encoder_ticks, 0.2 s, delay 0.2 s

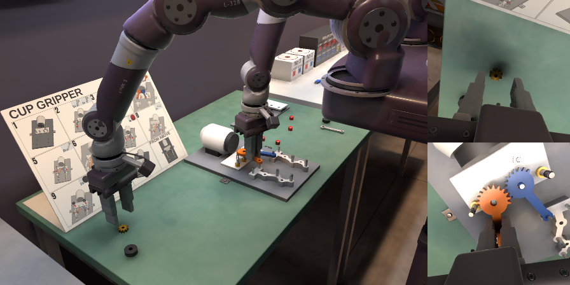R joints -46 52 30 83 0 15 62, 337 95 59, 0 0 -100, -29 -96 0, 11. L joints 35 67 20 61 0 32 -29, 452 466 49, 0 0 -100, 10 -99 0, 39. Torso joints 927. Base. Camera -127 858 571, 54 -69 -47, -79 -61 -2
1528,2641,2390,2988,2049,2217,2758,11,2449,2810,2276,2745,2049,2411,1714,39,927,0,0,2048

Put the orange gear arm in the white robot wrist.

1528,2648,2390,2982,2049,2215,2758,0,2449,2810,2276,2745,2049,2411,1714,39,927,0,0,2048
